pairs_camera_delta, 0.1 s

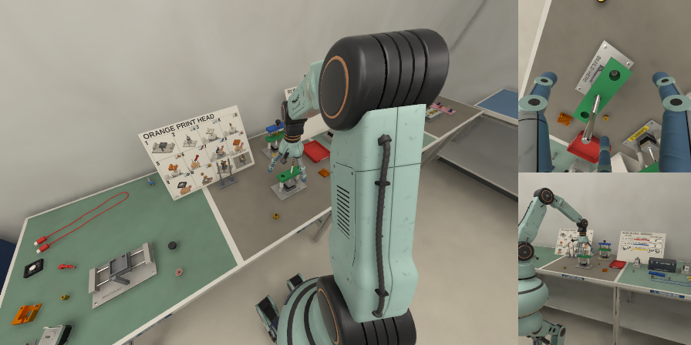R 129 -20 730, 7 69 72, -57 -57 59, 142, tips 0 -82 147, 71 41 146, -71 41 147. Base. Head -31 48. Camera 652, 0 -67 -74

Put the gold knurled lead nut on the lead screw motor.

position x=+0 y=-31 z=-34 rotation rx=-0.1 ry=+0.0 rz=+0.0 thumb thumb_x=+0 thumb_y=-1 thumb_z=+0 index index_x=+0 index_y=-1 index_z=+0 middle middle_x=+0 middle_y=+0 middle_z=+0 | base forward=+0 left=+0 turn_left=+0.0
